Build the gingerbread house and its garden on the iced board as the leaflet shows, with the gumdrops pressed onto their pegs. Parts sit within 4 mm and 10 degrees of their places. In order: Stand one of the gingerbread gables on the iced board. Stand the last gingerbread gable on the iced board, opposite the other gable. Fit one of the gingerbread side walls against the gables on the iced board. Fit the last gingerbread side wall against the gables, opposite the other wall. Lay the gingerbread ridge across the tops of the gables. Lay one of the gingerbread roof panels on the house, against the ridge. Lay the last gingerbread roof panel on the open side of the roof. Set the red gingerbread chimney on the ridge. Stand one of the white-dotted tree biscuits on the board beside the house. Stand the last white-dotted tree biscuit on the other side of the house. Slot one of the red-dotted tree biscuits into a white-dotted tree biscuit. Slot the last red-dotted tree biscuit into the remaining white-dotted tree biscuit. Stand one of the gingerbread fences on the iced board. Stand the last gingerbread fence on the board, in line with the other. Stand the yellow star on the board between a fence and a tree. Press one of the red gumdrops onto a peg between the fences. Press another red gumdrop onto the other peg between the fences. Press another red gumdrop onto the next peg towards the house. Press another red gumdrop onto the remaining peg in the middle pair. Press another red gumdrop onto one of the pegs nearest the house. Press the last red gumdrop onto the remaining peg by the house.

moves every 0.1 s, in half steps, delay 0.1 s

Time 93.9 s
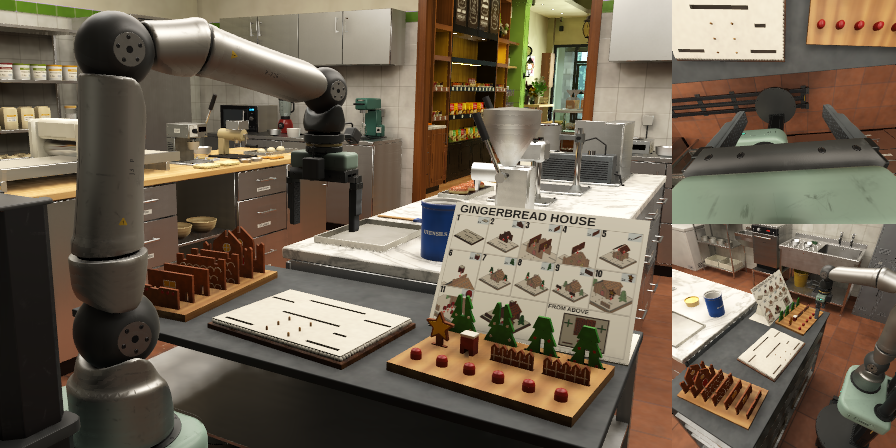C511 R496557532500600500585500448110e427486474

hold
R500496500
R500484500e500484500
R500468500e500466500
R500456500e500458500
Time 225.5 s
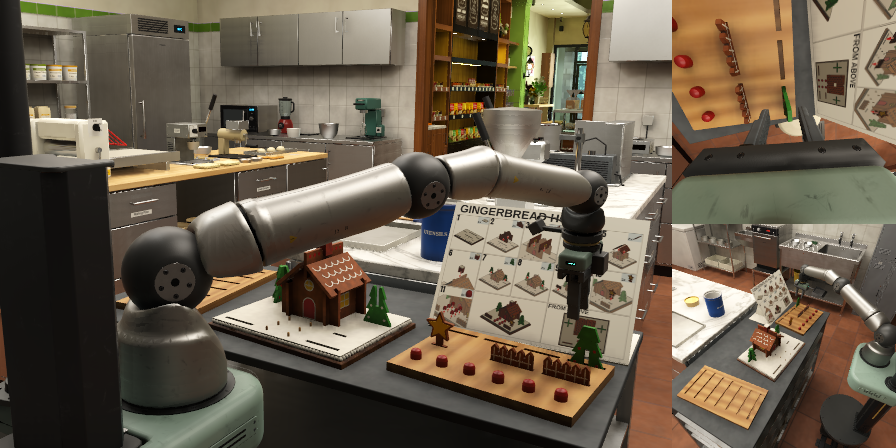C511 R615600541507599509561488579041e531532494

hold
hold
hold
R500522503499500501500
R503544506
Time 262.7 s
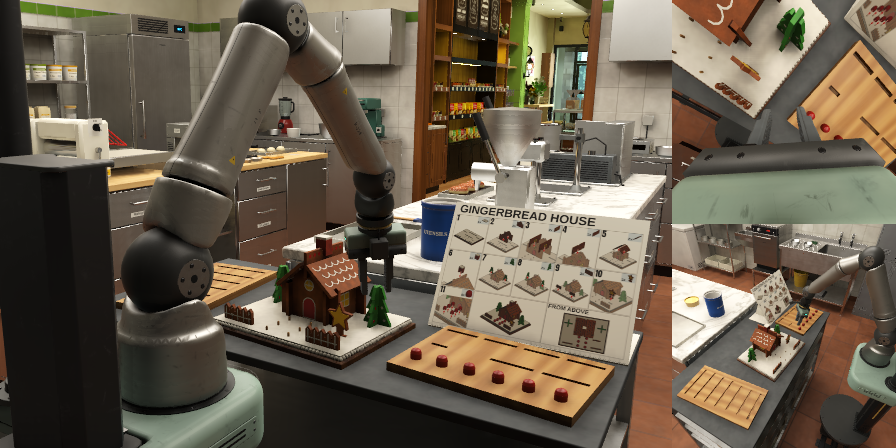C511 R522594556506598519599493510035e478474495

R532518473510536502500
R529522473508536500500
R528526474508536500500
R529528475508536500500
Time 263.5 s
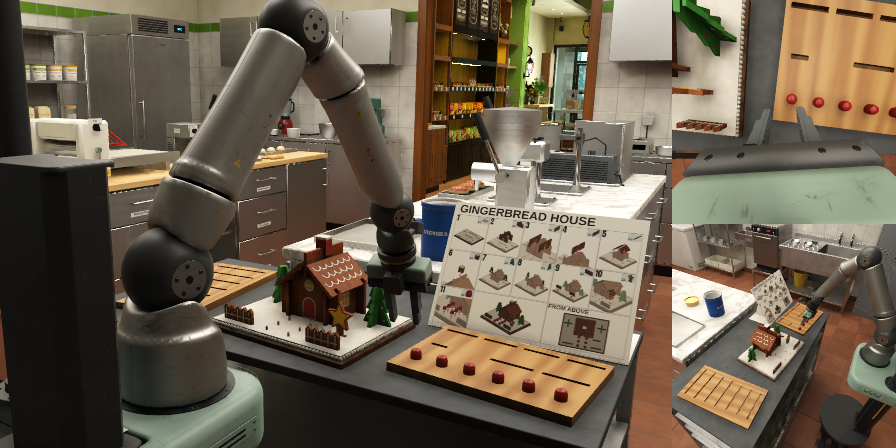C511 R535605545517595527589497454035e485476493

R514526495506524500500
R507518499503516500500
R503510503503508500500
hold
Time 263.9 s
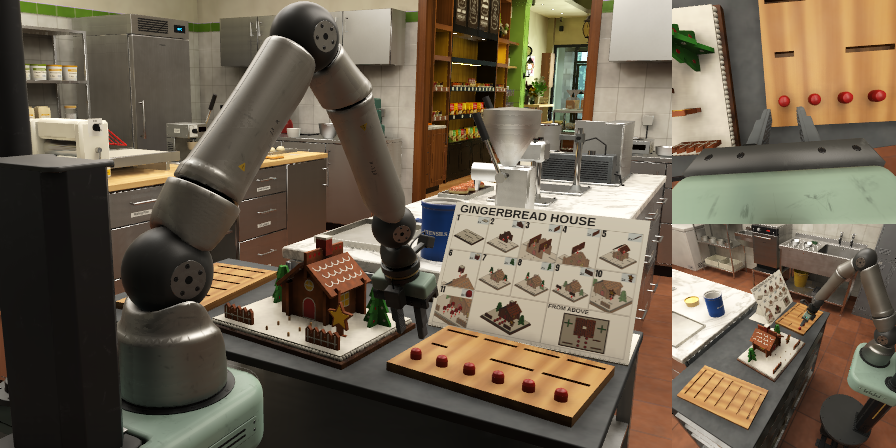C511 R538611544520594527580500440035e489479495

hold
hold
R504518507
R508538512
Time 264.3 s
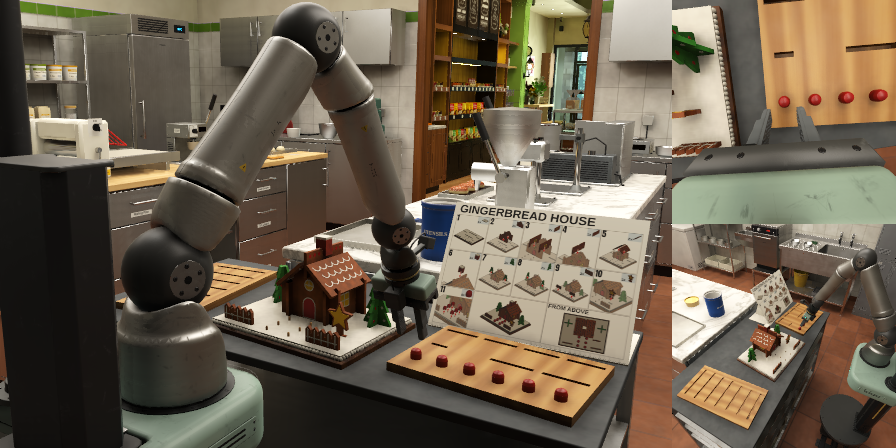C511 R538611544521594528580500440035e490480495

R511546514
R508540512
R505530509
R504520504
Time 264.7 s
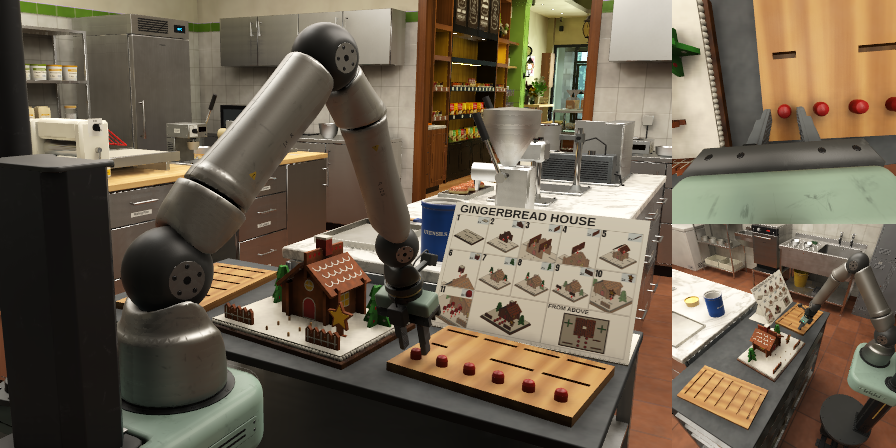C511 R540621547520594527580500440035e496486498

R503508503
R501502501
hold
R500500500500500500464
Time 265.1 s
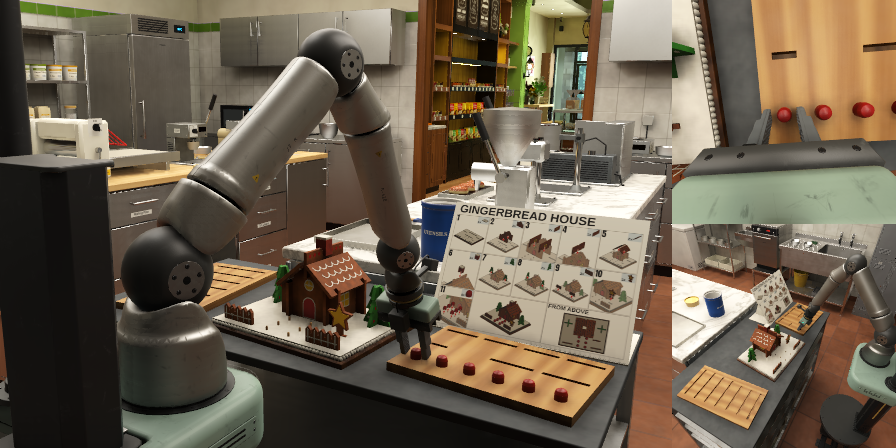C511 R541622547520594528580500440035e498488499

hold
hold
hold
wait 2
R499488501
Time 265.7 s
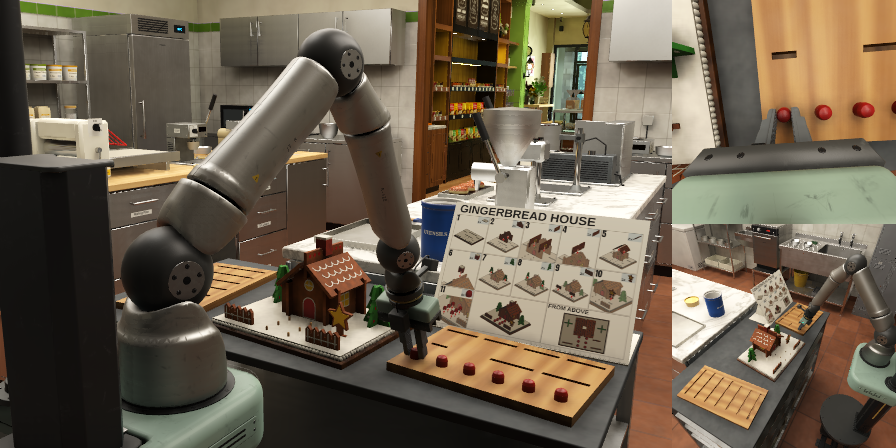C511 R541622547520594528580500440021e498488499

R494474503
R476464509
R453458520
R431454529
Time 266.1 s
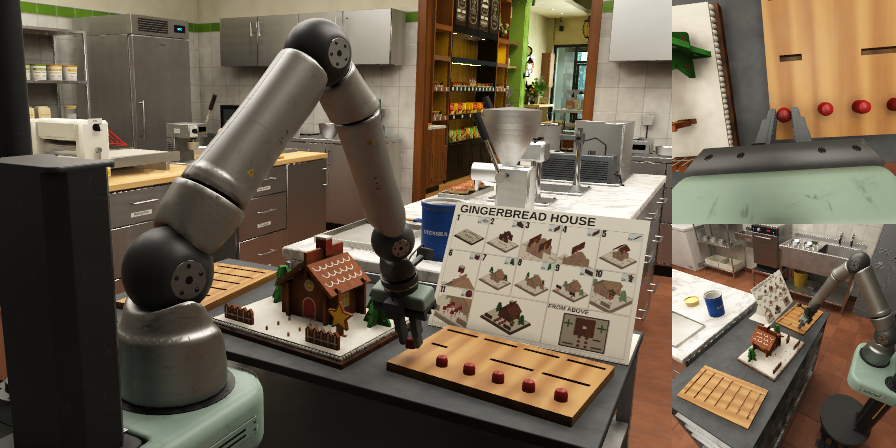C511 R537616549520594528580500440020e493485499

R418452536
R412456538
R411462540
R408470540
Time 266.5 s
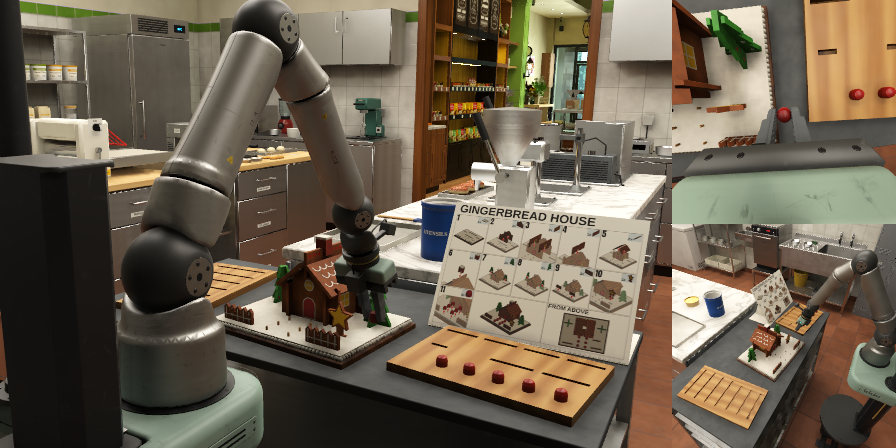C511 R519606557521594528580500440020e474477503

R408478540
R407488541
R404500541e414506523
R404510541
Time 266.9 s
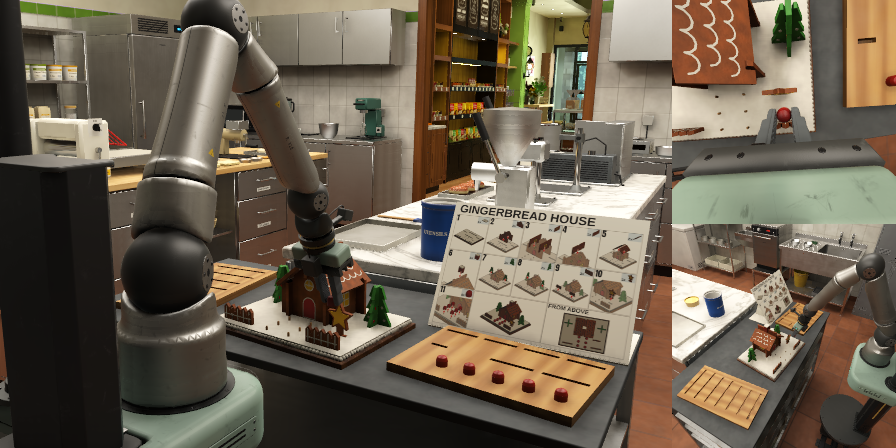C511 R498602566520594528580500440020e455474506

R405518542
R408528542
R410534541
R421538533
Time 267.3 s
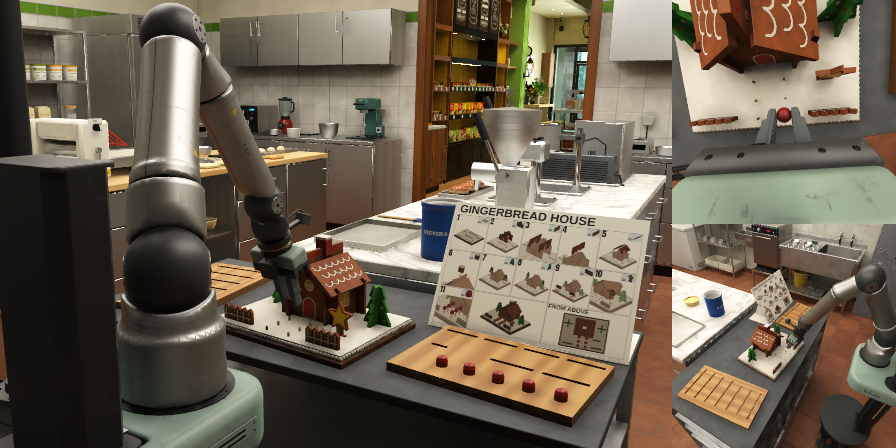C511 R477607575521594527580500440020e438478512

R441538525
R467530515
R486518505
hold
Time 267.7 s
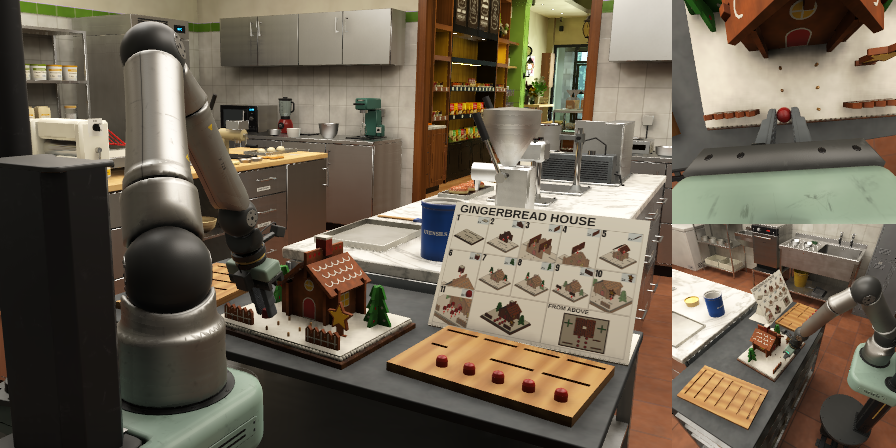C511 R466614580521594527580500440020e428485518

R500502500
hold
hold
R500512500
R500524500
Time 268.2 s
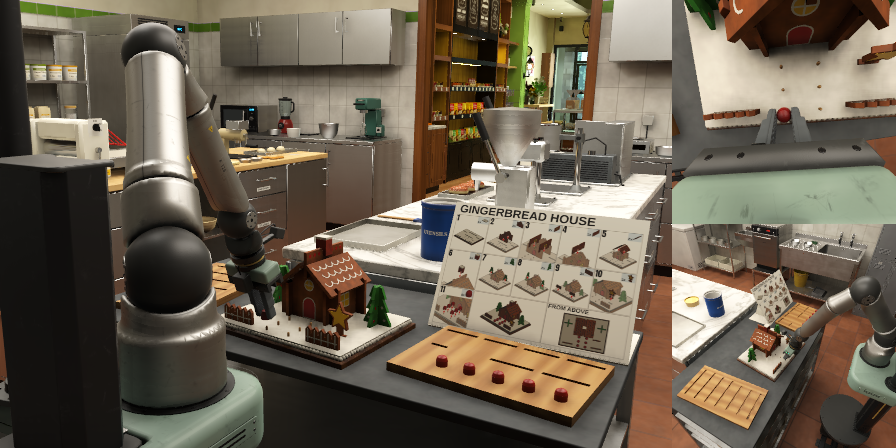C511 R466615580520594528580500440020e429485519

R501522501
R500516500
R500514500
R501514499
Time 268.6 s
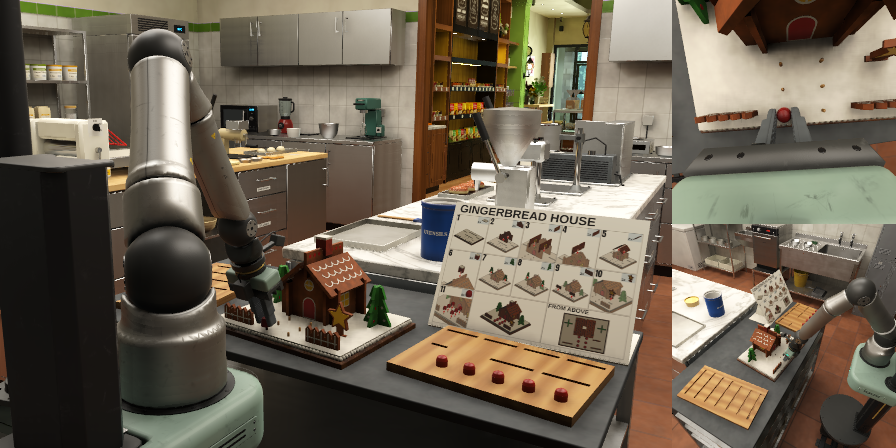C511 R466619580520594528580500440020e430487522

R500514500
R500514500
hold
hold
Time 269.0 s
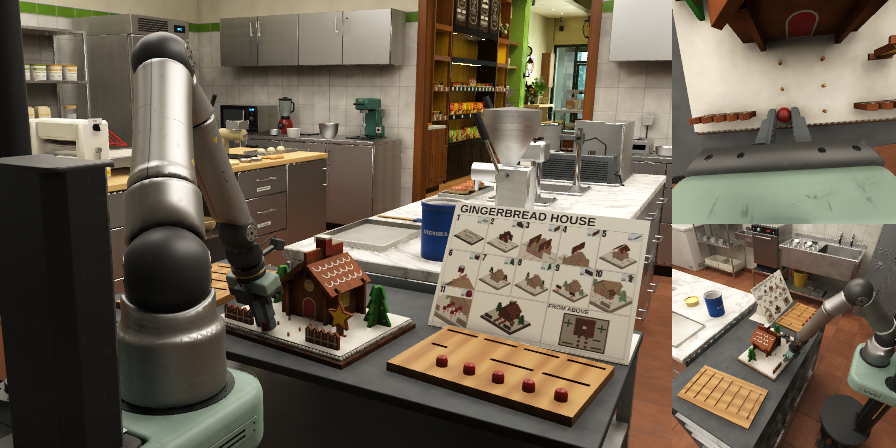C511 R466621580521594528580500440020e431488523

hold
R499504499
R499496499
R499494499
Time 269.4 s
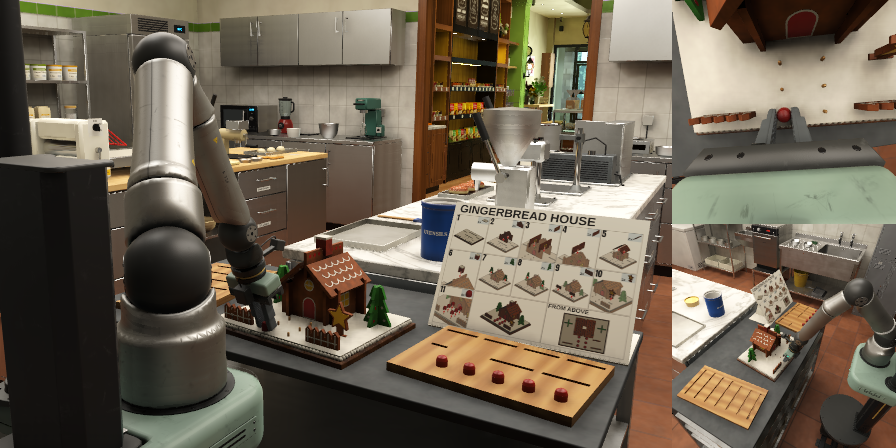C511 R466621580521594528580500440020e431488523

hold
hold
R499494499500500500512
hold
hold
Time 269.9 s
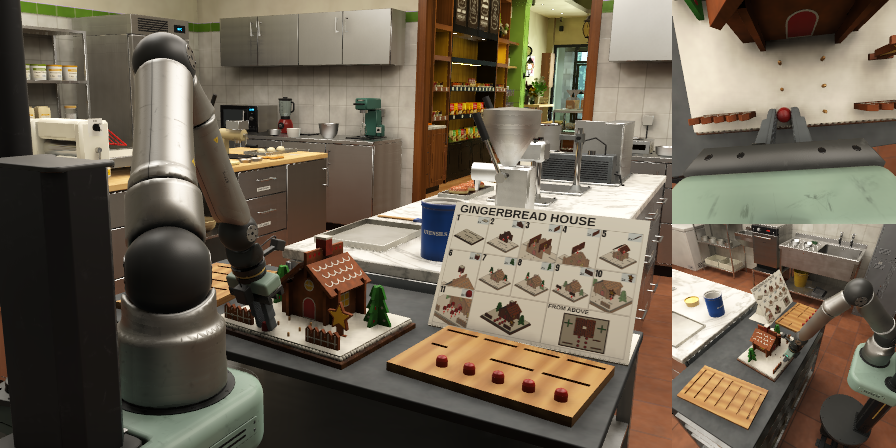C511 R466621580520594528580501440029e431488523

hold
R500492497
R497476491
R502466484
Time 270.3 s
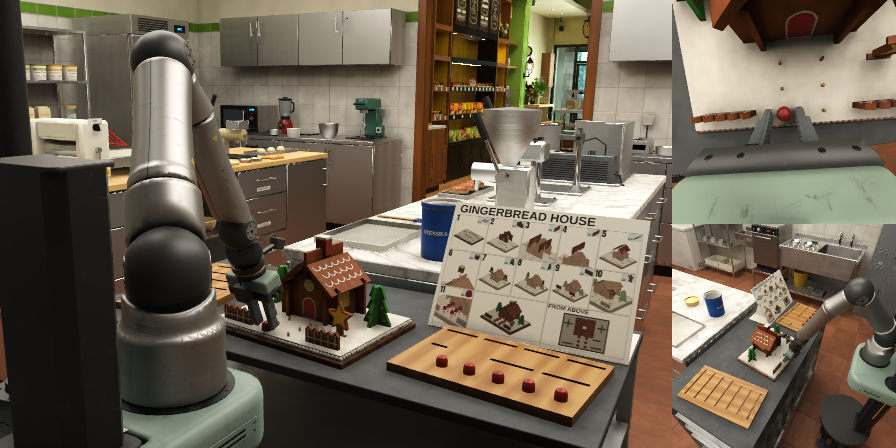C511 R466619580520594528580500440032e431487522

R519464477
R542466466
R566470457
R582478453499500499503
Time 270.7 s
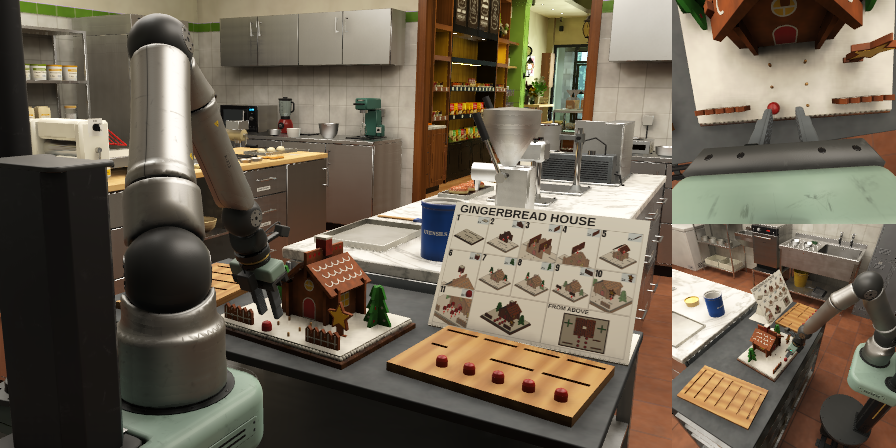C511 R470612574520594528580500440032e433481515

R589486452
R592490449
R596492451
R595496452
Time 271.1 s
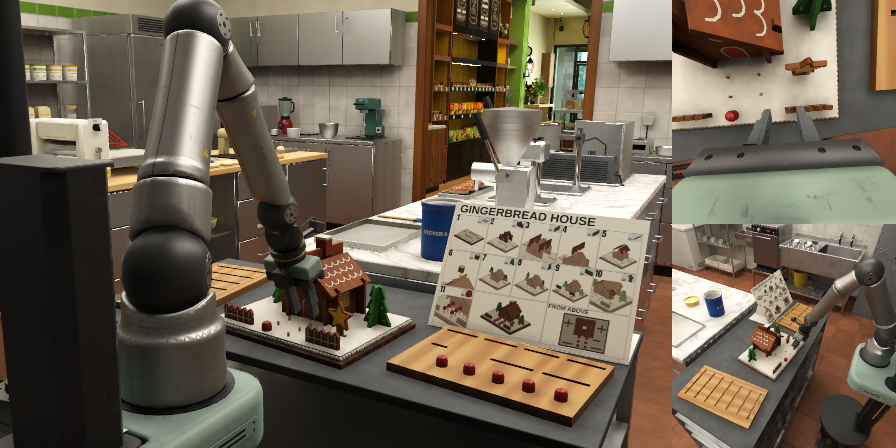C511 R490608563521594527580500440035e450476508

R595498452
R596498451
R596496454
R596496454
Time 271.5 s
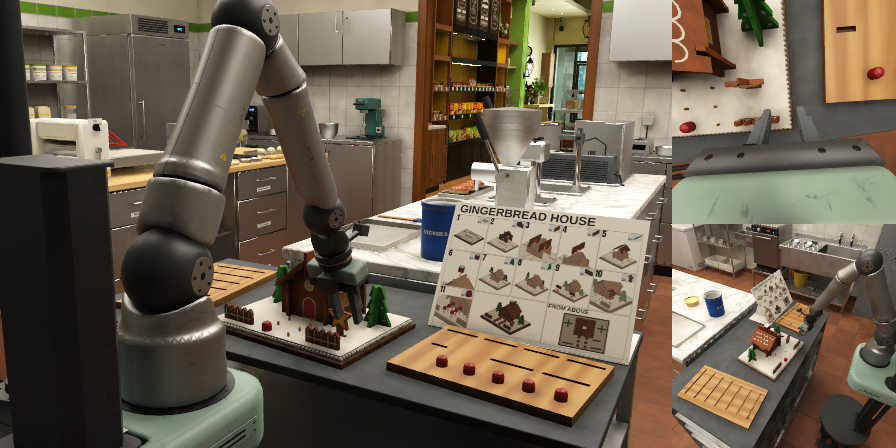C511 R511607553521594527580500440035e469474501

R596498451
R598500452
R595504455
R586510460
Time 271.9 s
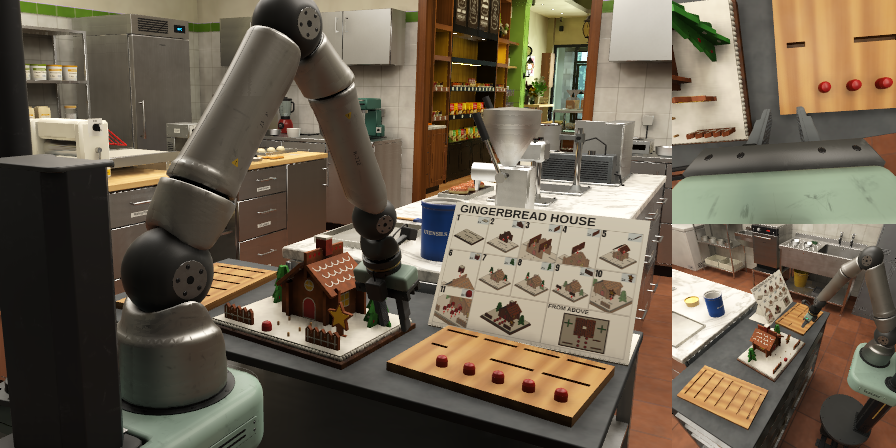C511 R533607542521594527580500440035e485476491

R570516473
R549516485
R523514495
R507508499
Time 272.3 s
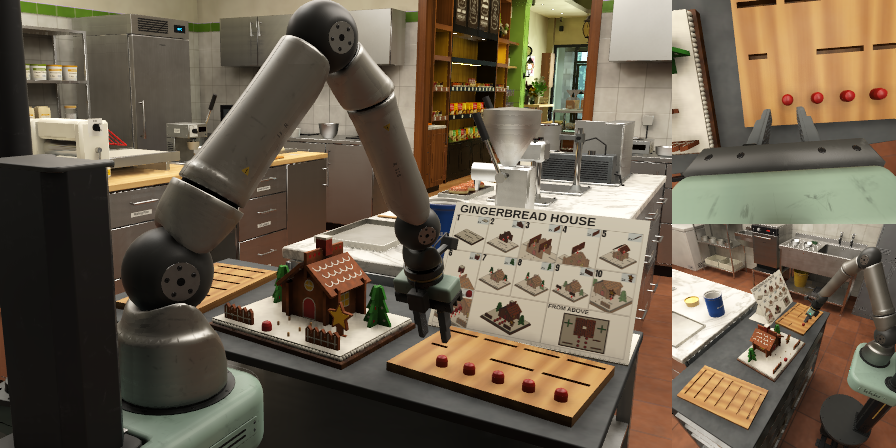C511 R548610536521594527580500440035e496480487

R501504501500500500500
hold
R500500500
hold
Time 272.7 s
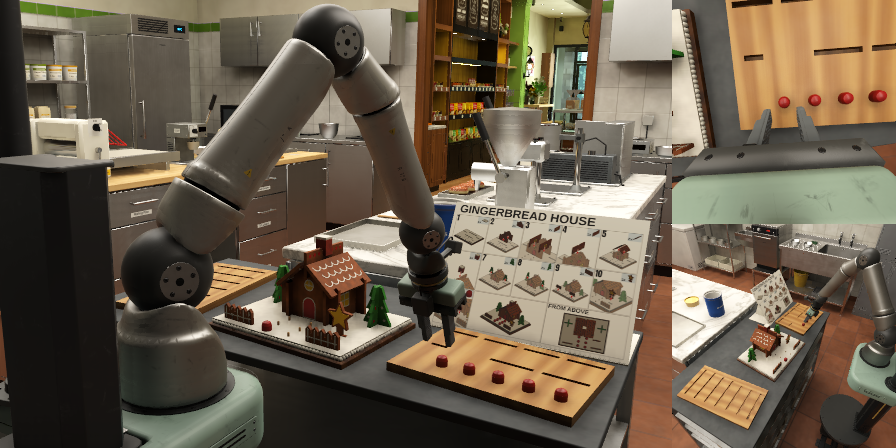C511 R549611536521594527580500440035e497481487

R501510501
R505530509
R509542513
R509542513
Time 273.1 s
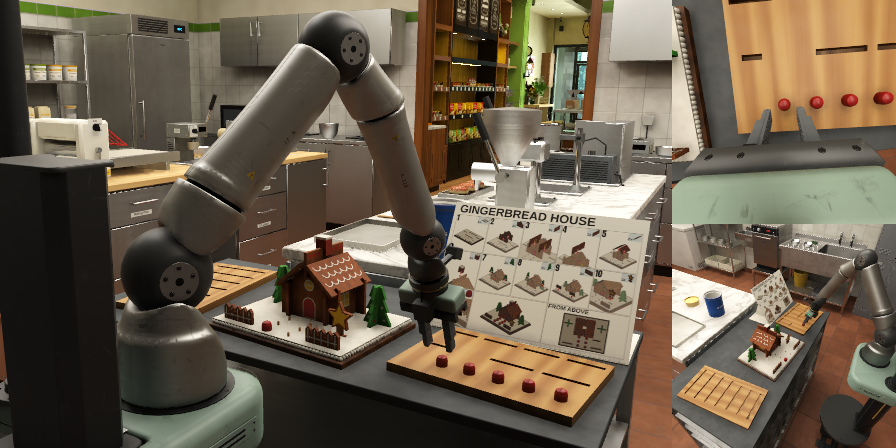C511 R550615537521594527580500440035e499483488

R507536510
R507526507
R503514503
R500504500
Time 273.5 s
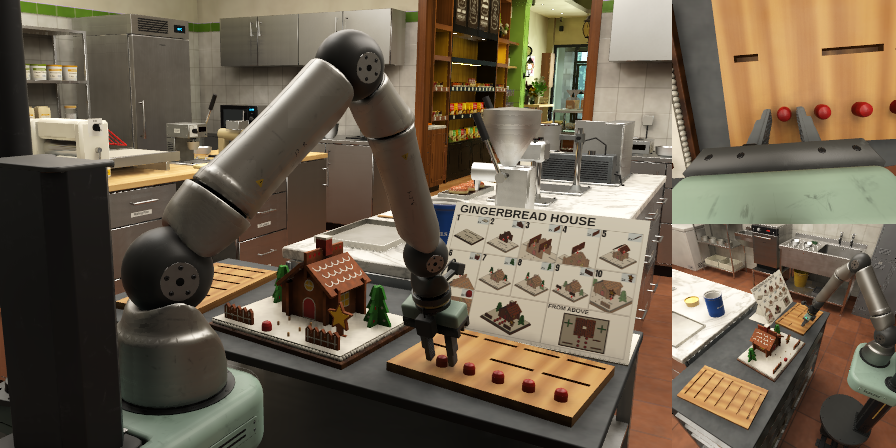C511 R552622539521594527580500440035e505489491

hold
R500500500500500500464
hold
hold
hold
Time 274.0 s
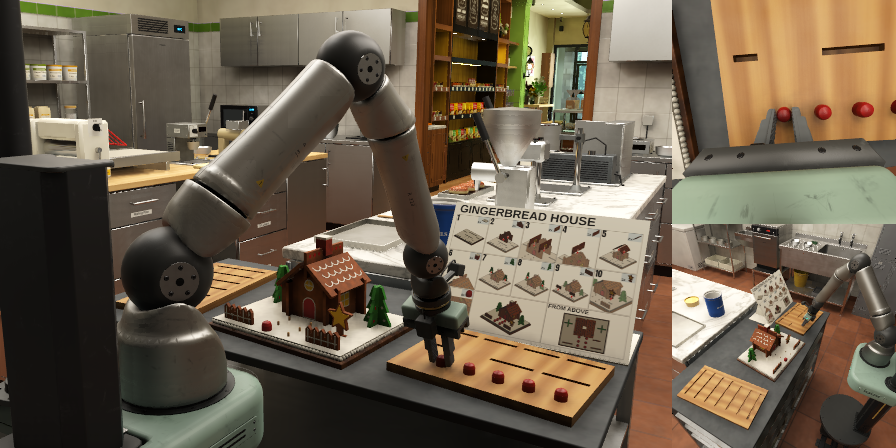C511 R552622539521594527580500440021e505490491

hold
hold
R499488501
R494476503
R478464509
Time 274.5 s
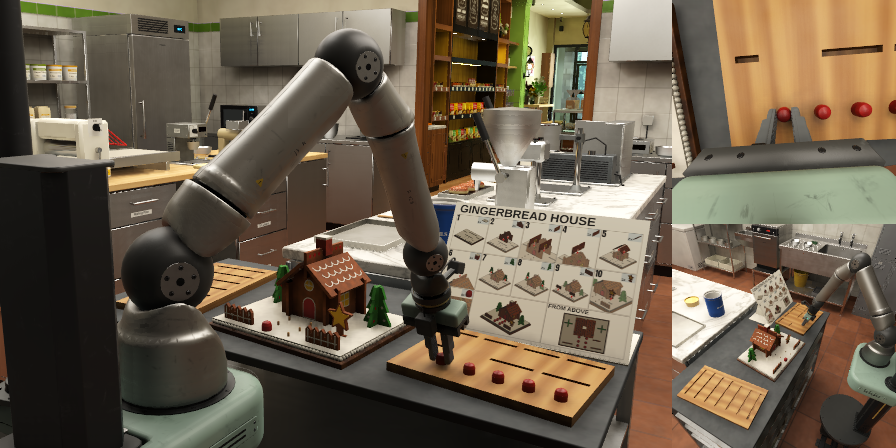C511 R551621539521594527580500440020e505489491

R461456517
R441450525
R427450530e419458521
R423452534
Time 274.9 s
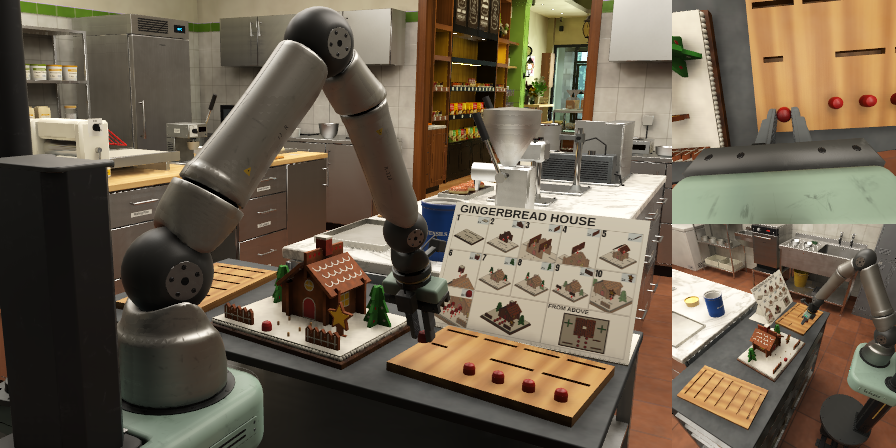C511 R541610543521594527580500440020e494481492

R420454537
R418458536
R415466536
R415476536
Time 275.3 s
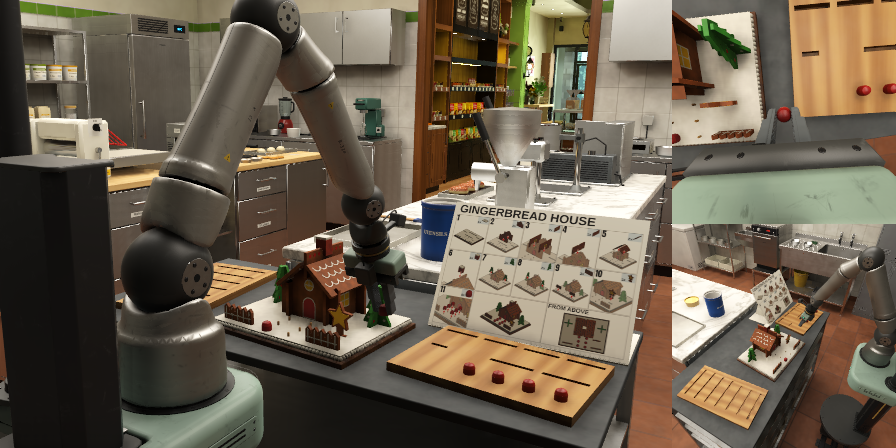C511 R523601551521594527580500440020e475474496

R414482537
R412492538
R411500540
R412510538
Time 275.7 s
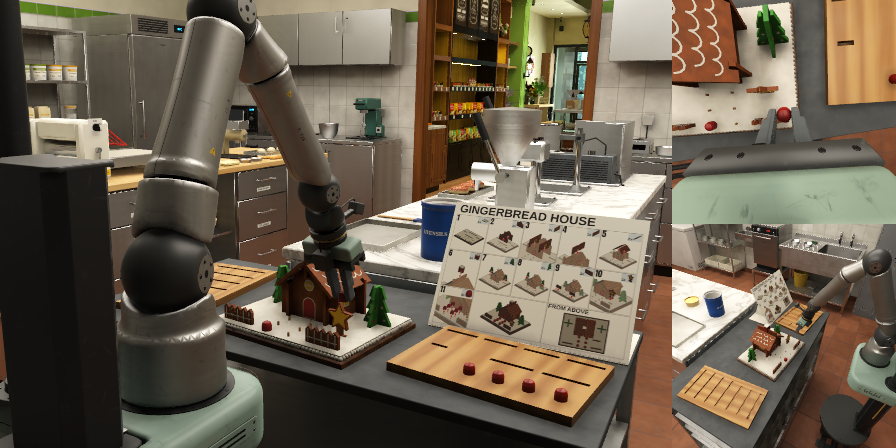C511 R503597560521594527580500440020e459471499

R414520537
R420532534
R428540532
R445546524
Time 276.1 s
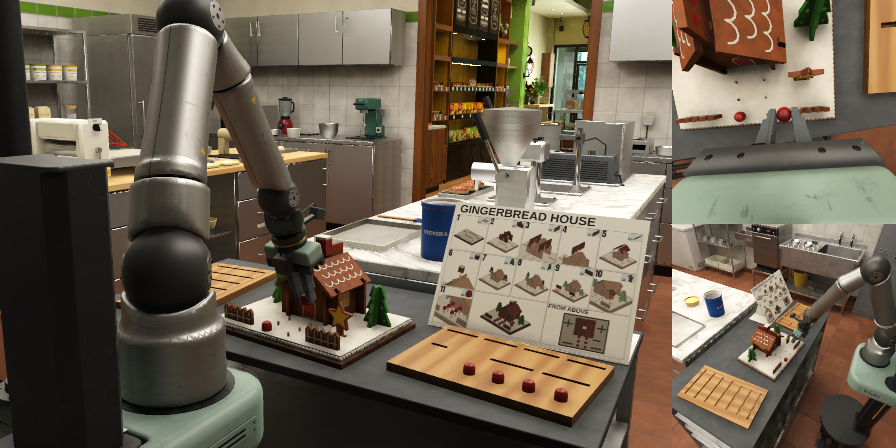C511 R485603568521594527580500440020e446474505

R463550516
R478544509
R491534505
R499518501
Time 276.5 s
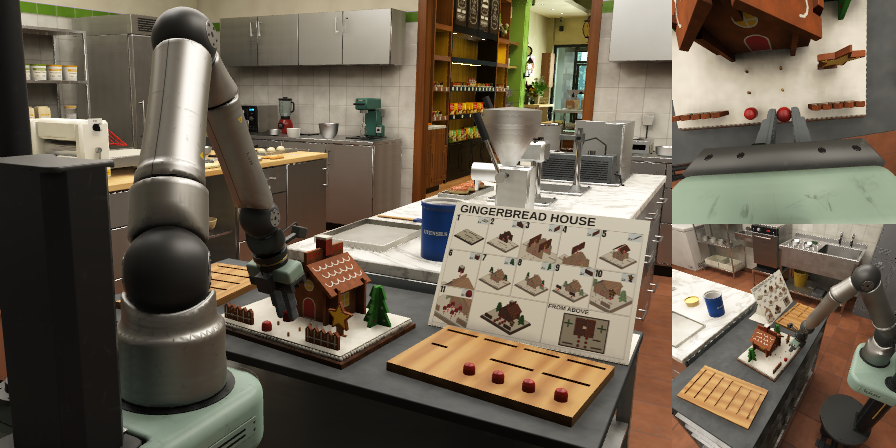C511 R477613571521594527580500440020e442479514

hold
hold
hold
hold
hold
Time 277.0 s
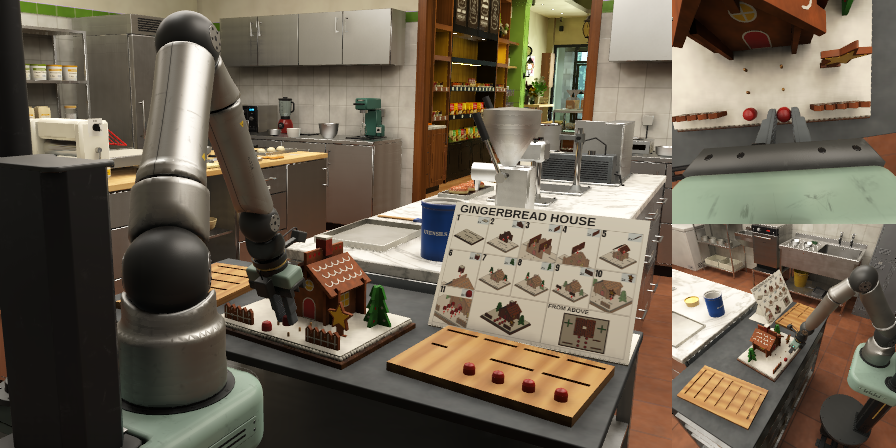C511 R477614571521594527580500440020e443481516

R500512500
R500524500
R501524501
R500516500
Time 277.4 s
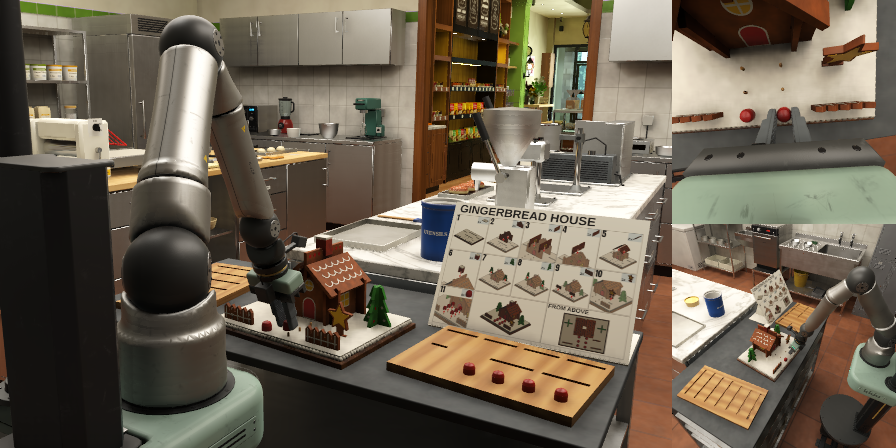C511 R478618571521594527580500440020e444482518

R500514500
R499514499
R500514500
R500514500
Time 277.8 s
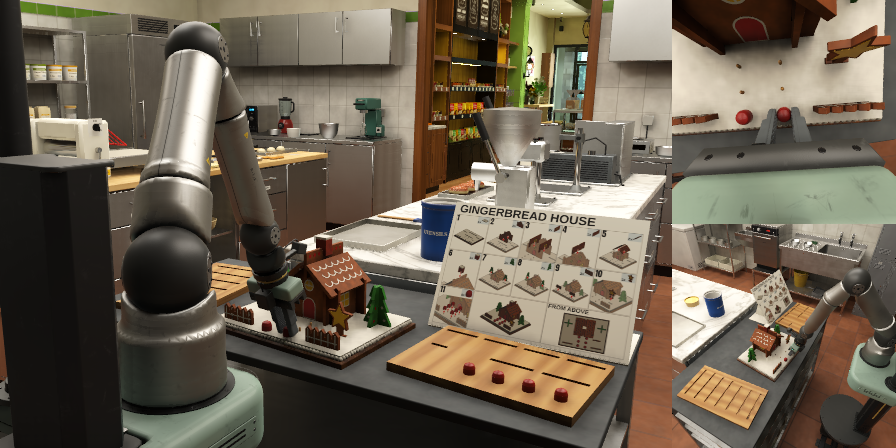C511 R478621571521594527580500440020e445484520

hold
hold
hold
R499504499
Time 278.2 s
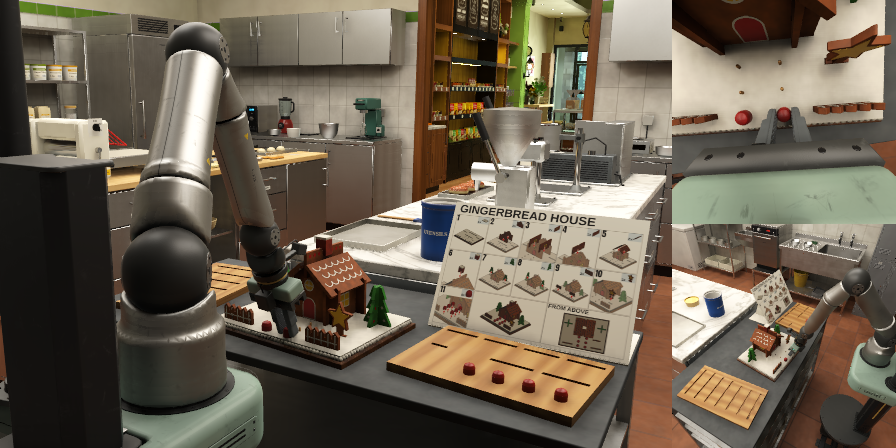C511 R478621571521594528580500440020e445485521

R499496499
R499494499
hold
hold
R499494499500500500512
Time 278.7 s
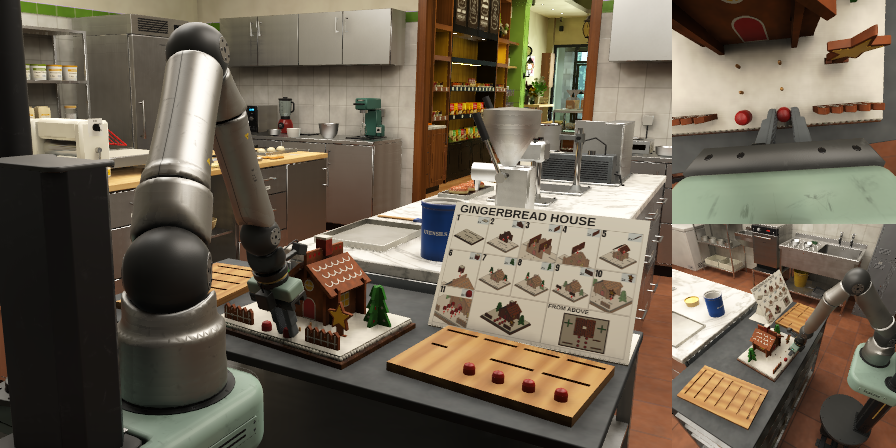C511 R478621571521594527580500440020e445484520

hold
hold
hold
R499490499
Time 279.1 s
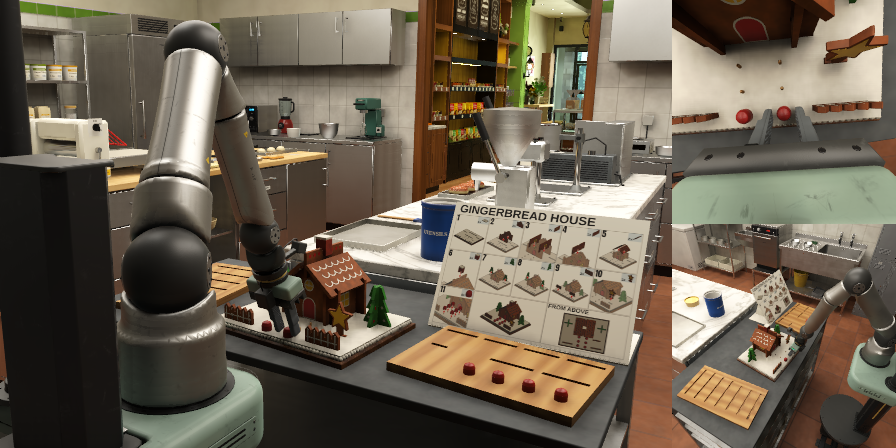C511 R478620571521594527580500440032e445484520

R496472493
R502458482
R519450474
R539446466500500500504
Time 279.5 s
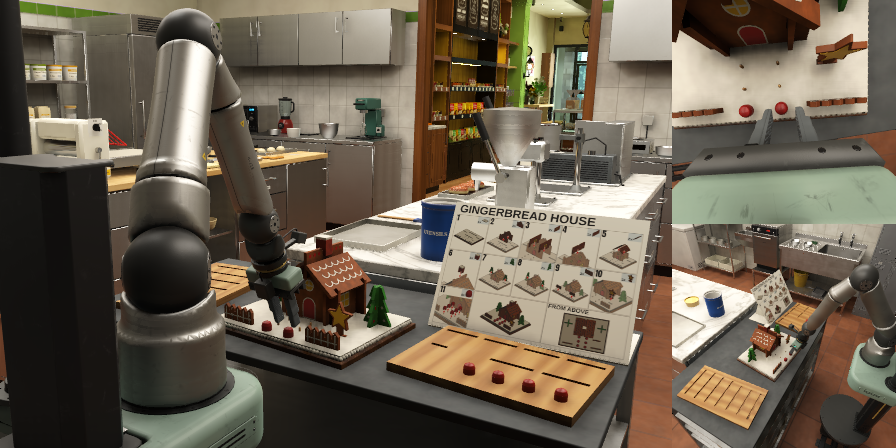C511 R478613568521594528580500440032e443480515

R561446459
R578452454
R586460455
R591466453
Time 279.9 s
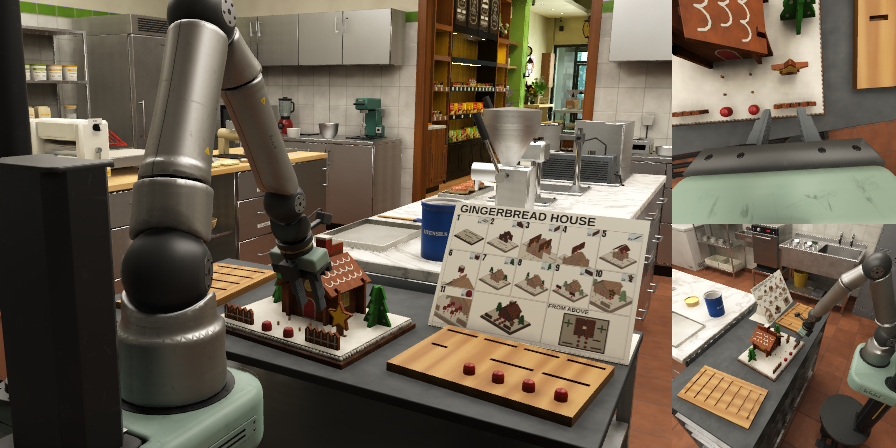C511 R493602559521594528580500440036e451472502

R593472453
R593482453
R593490453
R596498454
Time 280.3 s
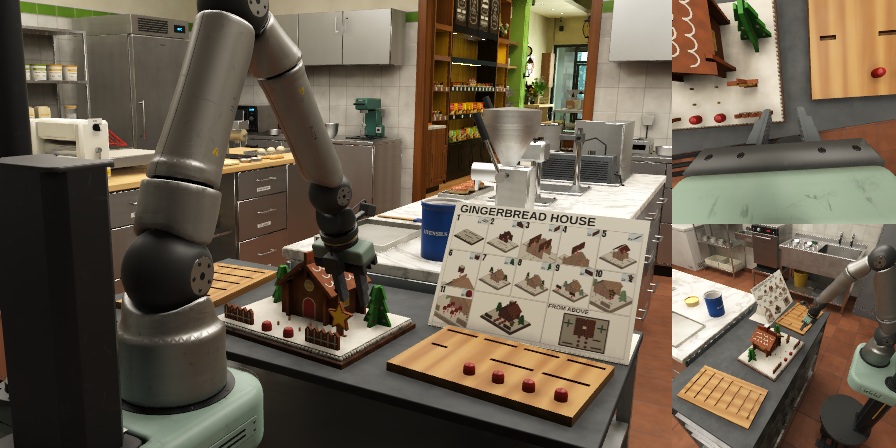C511 R513596548521594528580500440036e464469492

R598504452e560510479
R596514451e564516484
R593522453
R595528455500500500500
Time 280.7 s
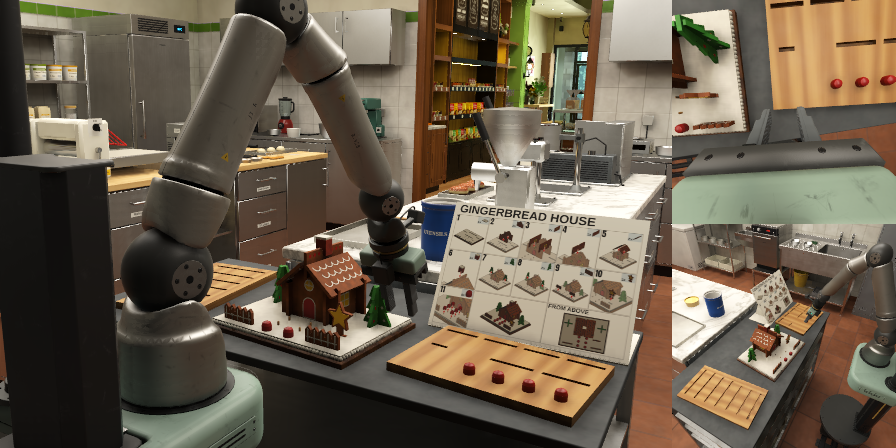C511 R535598537521594527580500440036e478471487

R593532456
R586536460
R575540468
R553536480
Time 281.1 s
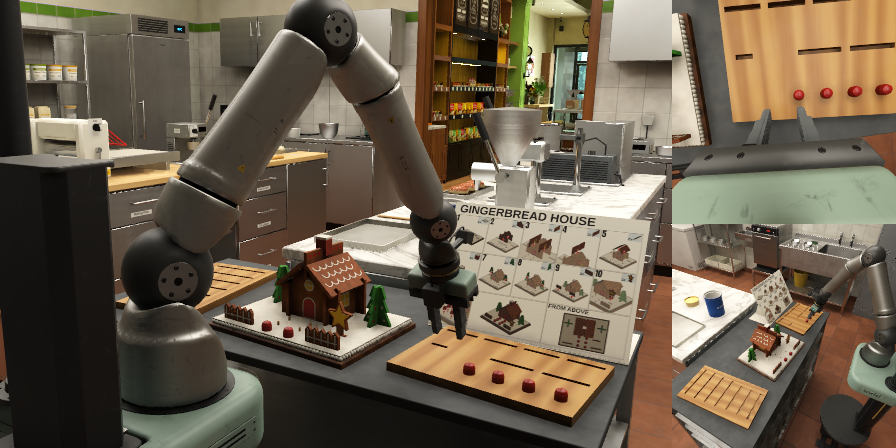C511 R555606528520594527580500440036e495478483

R527524494
R508512500
hold
hold
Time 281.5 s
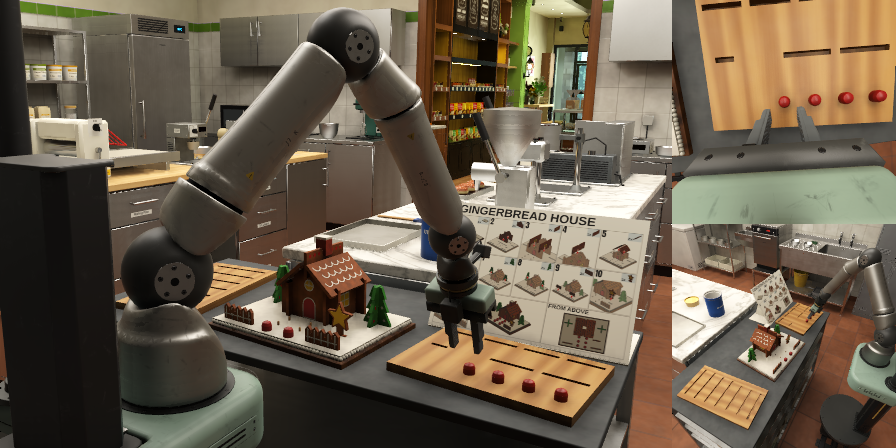C511 R560611527520594528580500440036e502483482

R500500500
hold
R503510503
R505530509
R509542513
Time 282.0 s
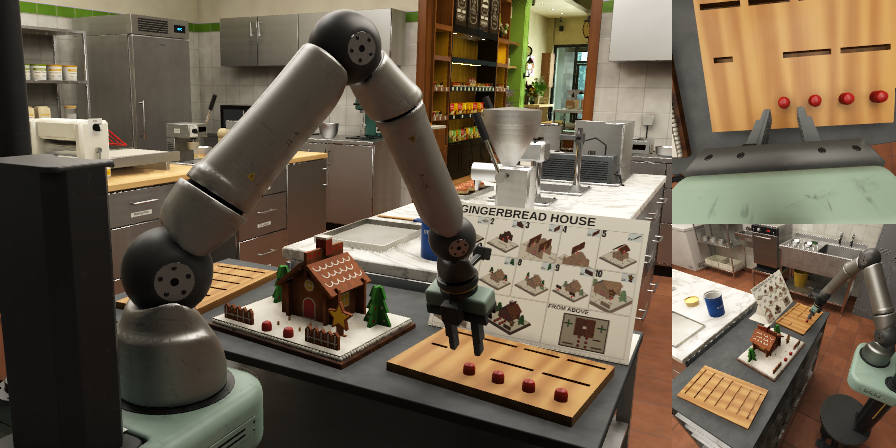C511 R561612527521594528580500440036e503484482

R509542513
R507536510
R507526507
R504514504
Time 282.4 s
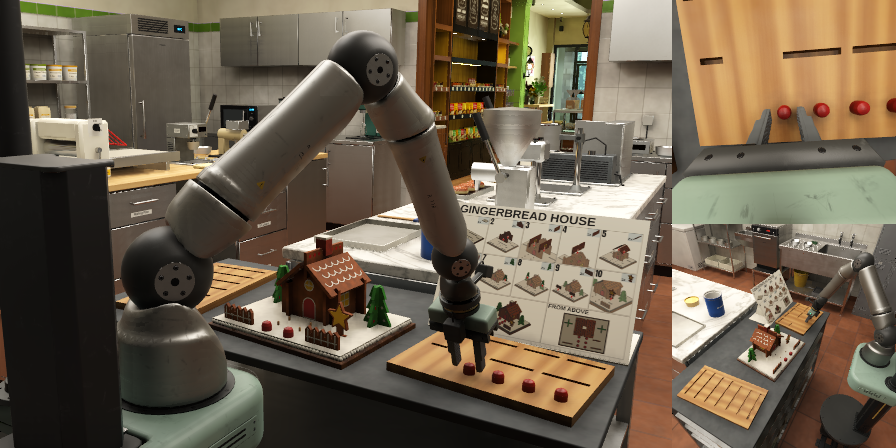C511 R563621530520594527580500440036e509490485

R501504501
hold
R500500500500500500464
hold
hold
